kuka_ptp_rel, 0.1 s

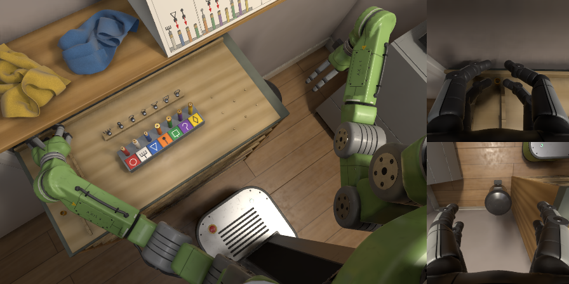R joints 42 -20 93 39 121 147 -11, 389 -470 76, 0 0 -100, 0 100 0, 126, tips 18 -74 147, 18 74 147, -18 74 147, -18 -74 147. L joints 27 3 50 50 45 -64 74, 705 409 62, 82 -1 -57, -1 -100 0, 19, tips 19 18 147, 18 -18 147, -18 -18 147, -18 17 146. Torso joints 651. Base. Camera 252 188 894, 18 -21 -96, -56 -82 8

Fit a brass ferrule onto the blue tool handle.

L: PTP_REL {A1 -0.06, A2 0.45, A3 -0.55, A4 -0.38, A5 -0.07, A6 0.55, A7 -0.38}
L: GRIP(18.8)
